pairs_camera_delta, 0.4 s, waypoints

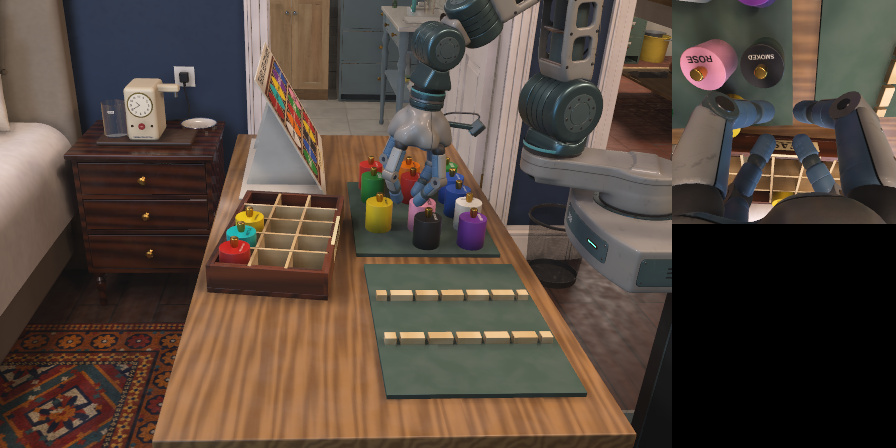R 129 -58 1198, -14 89 43, -70 21 -68, 33, tips 0 -26 158, 26 0 157, 0 26 157, -26 0 157. Base. Camera 585, 2 -90 -43

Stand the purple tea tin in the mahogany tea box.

position x=+109 y=+0 z=+25 rotation rx=+0.0 ry=-1.4 rz=-1.9 grip=-1 thumb thumb_x=+0 thumb_y=+0 thumb_z=+0 index index_x=+0 index_y=+0 index_z=+0 middle middle_x=+0 middle_y=+0 middle_z=+0 ring ring_x=+0 ring_y=+0 ring_z=+0 | base forward=+0 left=+0 turn_left=+0.0
